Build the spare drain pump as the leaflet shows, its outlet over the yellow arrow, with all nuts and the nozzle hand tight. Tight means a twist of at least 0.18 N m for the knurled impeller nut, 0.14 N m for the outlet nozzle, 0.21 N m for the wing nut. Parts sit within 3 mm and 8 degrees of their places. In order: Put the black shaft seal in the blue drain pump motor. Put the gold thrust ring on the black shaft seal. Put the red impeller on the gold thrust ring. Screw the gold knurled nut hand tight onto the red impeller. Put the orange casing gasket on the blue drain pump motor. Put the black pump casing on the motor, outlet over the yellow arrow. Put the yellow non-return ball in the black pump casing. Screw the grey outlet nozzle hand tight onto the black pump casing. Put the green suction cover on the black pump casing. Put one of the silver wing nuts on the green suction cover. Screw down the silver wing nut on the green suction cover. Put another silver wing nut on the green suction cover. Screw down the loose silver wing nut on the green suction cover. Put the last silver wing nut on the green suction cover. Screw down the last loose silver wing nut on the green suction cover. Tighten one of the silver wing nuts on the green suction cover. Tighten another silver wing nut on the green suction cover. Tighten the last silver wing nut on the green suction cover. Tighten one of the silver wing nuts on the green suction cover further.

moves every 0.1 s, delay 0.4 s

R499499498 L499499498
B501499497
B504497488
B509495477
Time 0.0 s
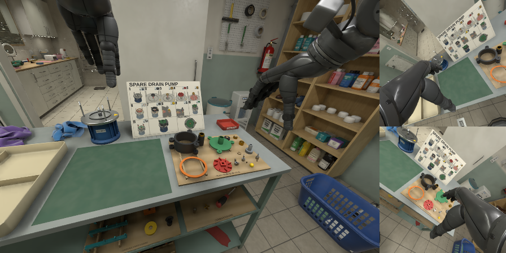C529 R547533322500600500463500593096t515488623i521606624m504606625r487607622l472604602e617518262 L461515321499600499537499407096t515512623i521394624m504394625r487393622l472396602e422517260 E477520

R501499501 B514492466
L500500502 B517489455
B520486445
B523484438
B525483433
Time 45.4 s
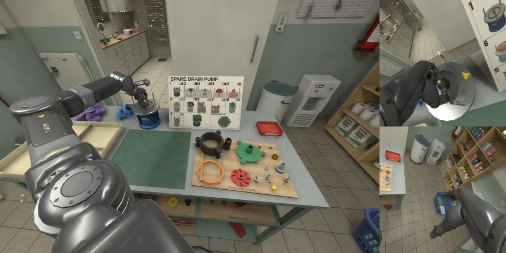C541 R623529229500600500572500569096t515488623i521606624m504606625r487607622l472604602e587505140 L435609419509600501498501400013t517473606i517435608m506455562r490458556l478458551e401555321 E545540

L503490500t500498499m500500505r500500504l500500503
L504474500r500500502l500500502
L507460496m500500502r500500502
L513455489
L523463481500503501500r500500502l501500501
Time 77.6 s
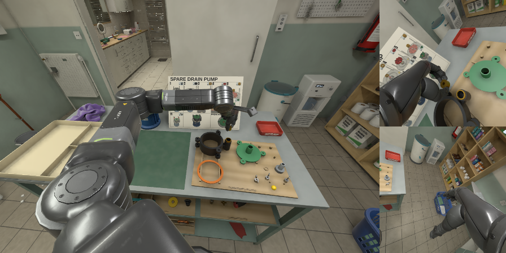C541 R623529229500600500572500569096t515488623i521606624m504606625r487607622l472604602e586505140 L542609370499600500445500416017t515469623i524437625m507437625r490458556l478459551e451562347 E545540

L451488521500488500500
L452489522500488500500
L451489522500488501500
L452488521500488501500
L452487521500488500500
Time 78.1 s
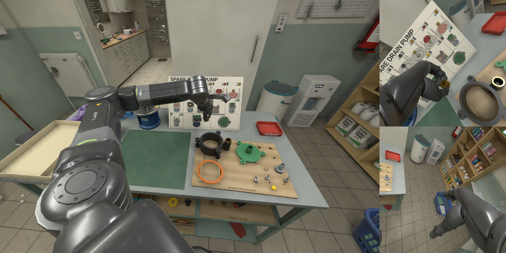C541 R624530229500600500572500569096t515488623i521606624m504606625r487607622l472604602e586506140 L517603381499600500466500406017t515469623i524437625m507437625r490458556l478459551e432559342 E545540

L453487521500488500500
L453487521500487500500
L454488521500488501500
L454487521500488501500
L454486521500488500500m499508497r500499500l500499500
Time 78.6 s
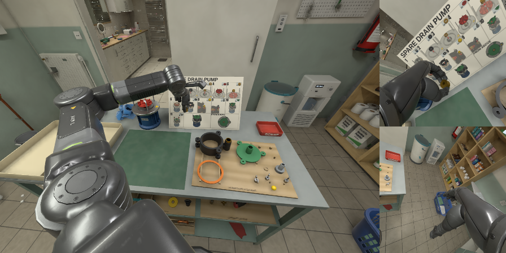C541 R624529229500600500572500569096t515488623i521606624m504606625r487607622l472604602e587506140 L490597393499600500488500401017t515469623i524437625m507437625r490458556l478459551e417556334 E545540

L453486521500488500500
L453488521500488501500
L453487521500487501500
L455487520501488500500
L455488520501488500500
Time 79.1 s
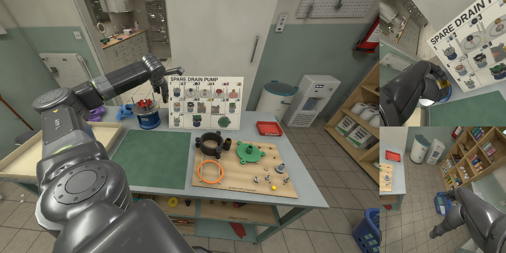C541 R624529229500600500572500569096t515488623i521606624m504606625r487607622l472604602e587506140 L465590405499600499510499401017t515469623i524437625m506437625r490457556l478458551e409554329 E545540

L459492518500490501500
L473504512500493501500
L489517504
L498522500
L501519499
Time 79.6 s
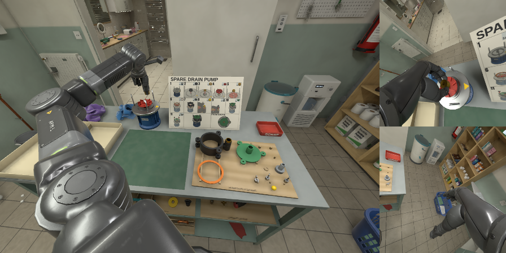C541 R624529229500600500572500569096t515488623i521606624m504606625r487607622l472604602e587506140 L440585417499600499532499405017t515469623i524437625m506437625r490457556l478458551e408553327 E545540

L502511499
hold
hold
hold
hold
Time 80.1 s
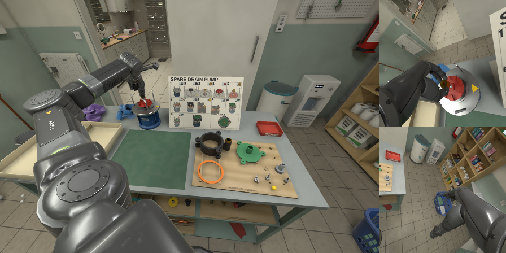C541 R624529229500600500572500569096t515488623i521606624m504606625r487607622l472604602e587506140 L434593419499600499536499407017t515469623i524437625m506437625r490457556l478458551e407553326 E545540

hold
L503499500
L504498499
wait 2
L501499500
hold
L502500499
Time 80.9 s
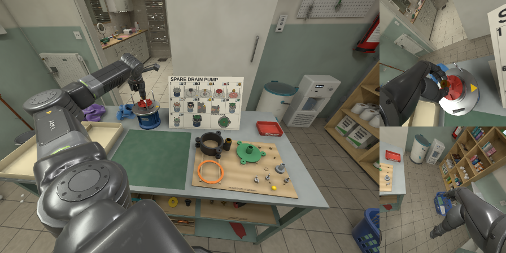C541 R624529229500600500572500569096t515488623i521606624m504606625r487607622l472604602e587505140 L435594419499600499536500407017t515469623i524437625m506437625r490457556l478458551e407553326 E545540

L502502498
hold
L501500499
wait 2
Lt501484495i498509497m500508496
hold
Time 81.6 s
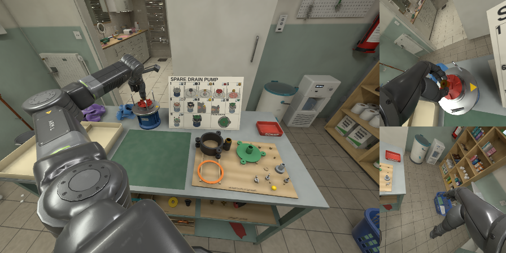C541 R624529229500600500572500569096t515488623i521606624m504606625r487607622l472604602e587505140 L435595418499600499536500407017t515469623i524437625m506437625r490457556l478458551e406553326 E545540

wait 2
L501500501
L501502501
L501503500
L502503500
L501503500
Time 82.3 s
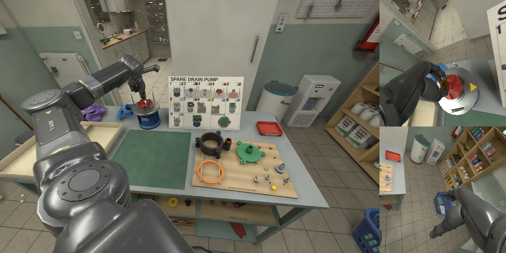C541 R624529229500600500572500569096t515488623i521606624m504606625r487607622l472604602e587505140 L435595418499600499536500407017t515469624i524437625m506437624r490457556l478458551e406553325 E545540

L501504500
L501504500
L501499500
hold
hold
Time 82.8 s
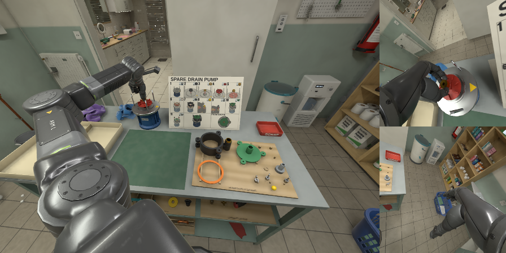C541 R624529229500600500572500569096t515488623i521606624m504606625r487607622l472604602e587506140 L435597419499600499536499407017t515469624i524437625m506438624r490457556l478458551e406554326 E545540

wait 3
L501499500500502500500
L501499500500514500500m500506498
L501499500500528500500
L501499500500534500500
L501499500500533500500
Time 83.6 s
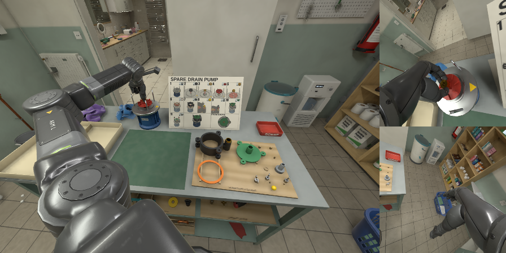C541 R624529229500600500572500569096t515488623i521606624m504606625r487607622l472604602e587506140 L435597419499600499536500407017t515469624i524438625m506438624r490457556l478458551e406554326 E545540

L501499500501521500500
hold
L502499500500501500500
hold
hold
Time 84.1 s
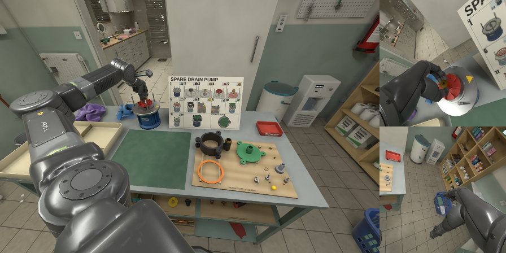C541 R624529229500600500572500569096t515488623i521606624m504606625r487607622l472604602e587506140 L435597419498600499492499400017t515469624i524437625m506437624r490457556l478458551e403552322 E545540

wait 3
L502500500
hold
hold
L502500503t500487496i499506498m500505498
L502500505t500496499i500502499m500502499
L502500507t500500499i500499500m500499500
L502500508t500500499i500498501m500497501
